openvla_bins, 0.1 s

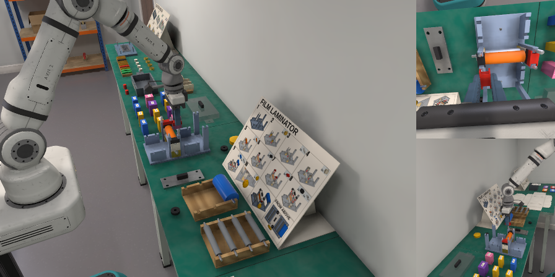R -117 -67 1258, 3 84 55, -35 -50 79, 18. Base. Camera 789, -3 -84 -55

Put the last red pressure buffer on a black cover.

127 131 128 128 128 128 23 128 128 128
